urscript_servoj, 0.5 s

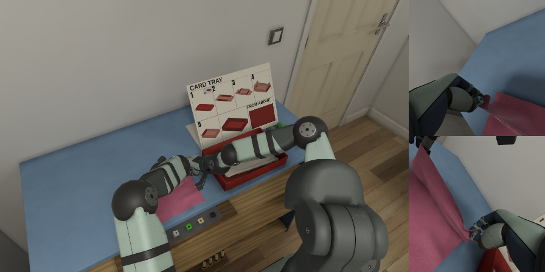R joints 121 19 48 102 33 19 -28, 581 -57 83, 15 5 -99, 94 30 16, 0, tips 13 39 101, 18 47 104, 4 50 104, -11 46 102. L joints 123 -3 41 83 75 -12 54, 567 159 96, 13 -1 -99, -37 -93 -4, 0, tips 12 -39 102, 15 -43 105, 3 -44 104, -11 -40 102. Torso joints 732. Base. Camera 8 190 911, 63 -33 -71, -46 -89 0
servoj([2.1124, 0.3351, 0.8368, 1.7853, 0.5742, 0.3322, -0.4844]) # right
rq_move(255) # right
set_thumb([0.013, 0.039, 0.101]) # right
set_index([0.018, 0.047, 0.104]) # right
set_middle([0.004, 0.050, 0.104]) # right
set_ring([-0.011, 0.046, 0.102]) # right
servoj([2.1514, -0.0532, 0.7078, 1.4555, 1.3151, -0.2089, 0.9414]) # left
rq_move(255) # left
set_thumb([0.012, -0.039, 0.102]) # left
set_index([0.015, -0.043, 0.105]) # left
set_middle([0.003, -0.044, 0.104]) # left
set_ring([-0.011, -0.040, 0.102]) # left
set_torso([0.732])
set_base([0.000, 0.000, 0.0000])

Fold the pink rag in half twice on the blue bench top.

servoj([2.1025, 0.3523, 0.8224, 1.8764, 0.5572, 0.4474, -0.4617]) # right
set_thumb([0.014, 0.046, 0.098]) # right
set_index([0.017, 0.040, 0.101]) # right
set_middle([0.004, 0.049, 0.103]) # right
servoj([2.1767, -0.0661, 0.6662, 1.6034, 1.2432, -0.1909, 1.1268]) # left
set_thumb([0.015, -0.052, 0.096]) # left
set_index([0.016, -0.032, 0.100]) # left
set_middle([0.003, -0.042, 0.103]) # left
set_base([0.000, 0.000, 0.0002])
